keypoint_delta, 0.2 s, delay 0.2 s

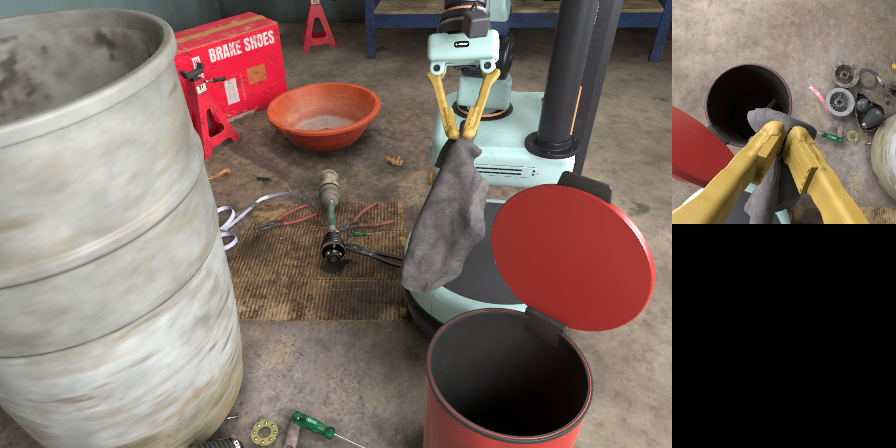R 139 341 630, -8 84 -54, -96 9 28, 2. Camera 1041, -5 61 79, 100 8 0

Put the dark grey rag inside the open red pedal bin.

R546492435532508519539509511
